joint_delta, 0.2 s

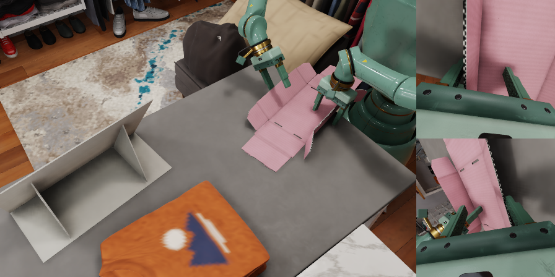R joints 94 57 -101 98 -66 59 0, 506 -162 73, -4 71 -71, 4 -71 -71, 75. L joints 97 7 -107 105 99 -92 135, 423 -12 15, 15 0 -99, 9 -100 2, 71. Torso joints 254. Base. Camera 1216 447 925, -36 -51 -78, -82 57 0

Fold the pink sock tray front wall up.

R552446468478434516577497 L495492493491505497495501 B500500500
